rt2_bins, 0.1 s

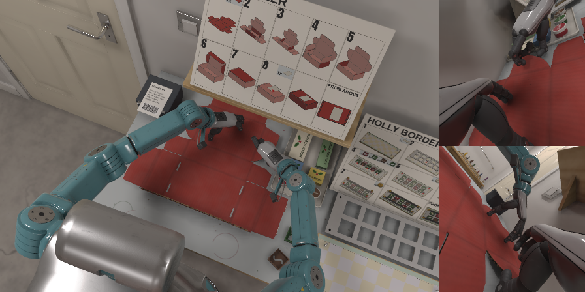R 600 -92 881, 38 33 -86, 35 81 47, 27, tips 17 18 106, 16 76 107, 6 44 75. L 608 42 876, 2 -1 -100, -76 65 -2, 91, tips 14 6 124, 21 -99 126, 4 -100 125. Base. Camera 24 -215 2281, 35 17 -92, 44 -90 0

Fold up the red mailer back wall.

0 128 129 130 129 120 132 193 128 128 128 128 128 128 128 128 128 128 128 128 128 128 128 19 128 128 128 128 128 128 128 128 128 128 128 128
